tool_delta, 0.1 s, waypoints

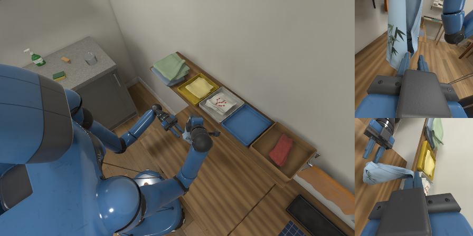R 14 740 470, -13 51 85, 9 -85 52, 6. L -63 929 480, 67 17 -72, -74 0 -68, 25. Base. Camera 1138, -7 84 54, 100 9 0

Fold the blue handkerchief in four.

R499500500500498500497 L501500512498500500500 B500500500
